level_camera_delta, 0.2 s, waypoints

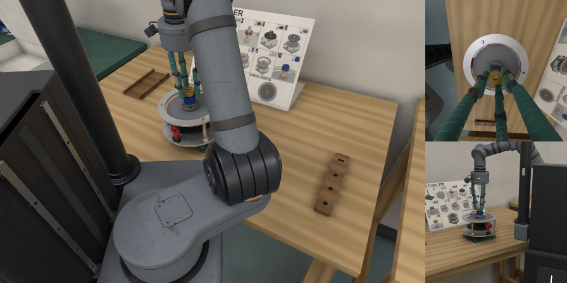R -98 454 678, 0 100 1, -30 -1 95, 36. Base. Camera 631, -4 70 71, 100 6 0

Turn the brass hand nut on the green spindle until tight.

R499500499500553501466 B500500500
